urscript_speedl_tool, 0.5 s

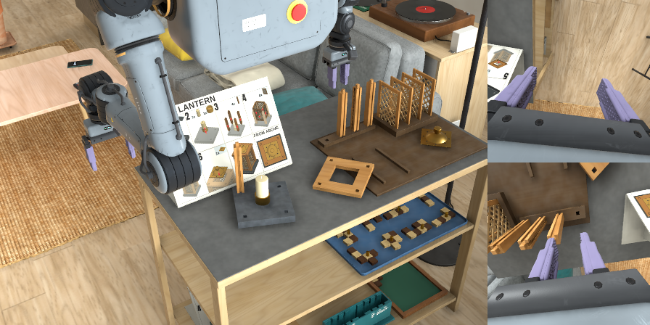R 259 901 1672, 1 100 -1, -87 0 -49, 36. L -389 856 1230, 0 100 0, -88 0 -48, 94. Base. Camera 1966, -3 59 81, 100 5 0

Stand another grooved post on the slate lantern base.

speedl(in_tool([-0.017, -0.058, 0.008, 0.00, 0.00, 0.00]), a=5) # right
rq_move(157) # right
speedl(in_tool([0.000, 0.000, 0.000, 0.00, 0.00, 0.00]), a=5) # left
rq_move(0) # left
set_base([0.000, 0.000, 0.000])
